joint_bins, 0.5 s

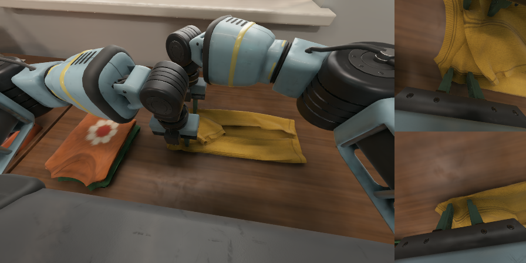R joints 132 -6 -97 62 101 -86 67, 555 84 757, -7 0 -100, -1 -100 0, 32. L joints 122 31 -85 124 84 -95 92, 424 88 757, 7 0 -100, 0 -100 0, 32. Torso joints 230. Base. Head 8 57. Camera 236 10 1115, 54 8 -84, 14 -99 0

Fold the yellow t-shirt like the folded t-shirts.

128 133 128 134 127 128 129 50 128 123 128 125 128 127 130 48 128 128 128 128 128 128
